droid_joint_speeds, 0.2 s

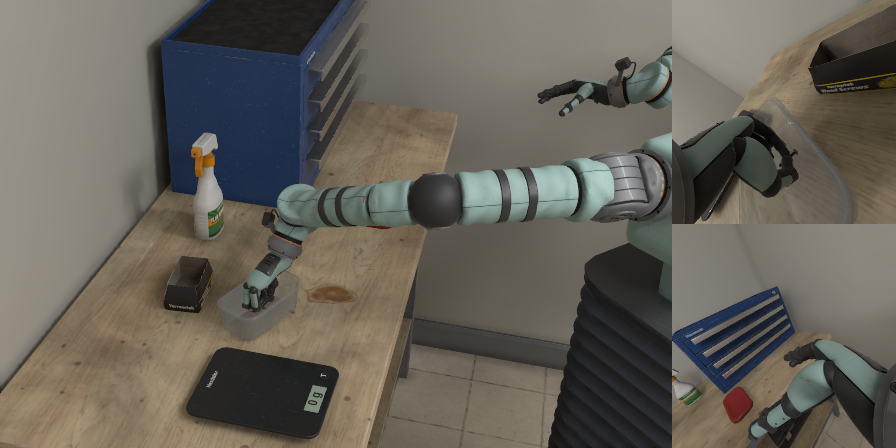R joints 94 50 -71 142 59 -94 -163, 390 44 279, 26 87 -42, 94 -33 -9, 81, tips 13 -10 103, 18 89 104, 3 90 105. L joints 50 88 -73 62 -135 85 -97, 372 730 20, 0 0 -100, 36 -93 0, 0, tips 15 -32 90, 16 -43 91, 5 -38 54. Torso joints 285. Camera -782 1320 1026, 71 -46 -53, -53 -85 3

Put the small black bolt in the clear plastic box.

[0.00, 0.00, 0.00, 0.00, 0.00, 0.00, 0.00, 0.00, 0.000, 0.000, 0.000, 0.000, 0.000, 0.000, 0.000, 0.000, 0.000, -0.07, -0.09, 0.00, -0.07, 0.01, -0.09, 0.07, 1.00, 0.000, 0.000, 0.000, 0.000, 0.000, 0.000, 0.000, 0.000, 0.000, 0.000]
